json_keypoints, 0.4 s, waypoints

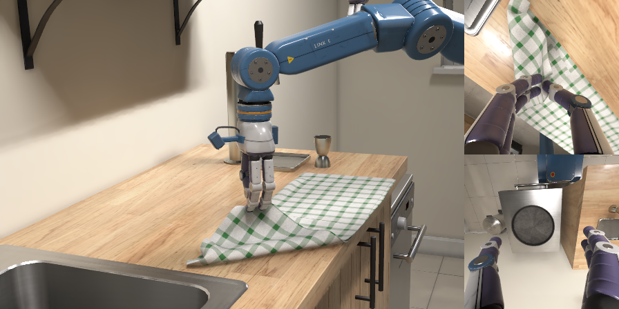R 534 -233 1226, 0 0 -100, 0 100 0, 126, tips 0 -75 146, 12 74 147, -12 74 147. L 496 703 992, 2 2 -100, 68 -73 0, 0, tips 0 9 146, 12 -6 148, -12 -8 147. Camera 76 1709 1340, 40 -88 -23, -91 -41 -4
{"right": {"points": [534.1, -233.4, 1346.2, 533.9, -306.5, 1226.2, 533.5, -160.4, 1226.2], "thumb": [0.0, -74.9, 145.6], "index": [11.5, 73.6, 146.7], "middle": [-11.5, 73.6, 146.7]}, "left": {"points": [493.4, 700.7, 1111.5, 502.9, 695.8, 991.5, 489.2, 710.4, 991.5], "thumb": [0.0, 9.4, 146.2], "index": [11.5, -6.4, 147.7], "middle": [-11.5, -8.0, 146.9]}}

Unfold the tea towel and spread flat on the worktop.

{"right": {"points": [533.3, -233.8, 1346.3, 533.3, -306.9, 1226.3, 533.0, -160.8, 1226.3]}, "left": {"points": [464.2, 728.1, 1125.4, 475.0, 727.6, 1005.5, 461.3, 742.2, 1005.9], "thumb": [0.0, -15.4, 132.2], "index": [11.5, 14.7, 136.7], "middle": [-11.5, 12.1, 137.1]}}
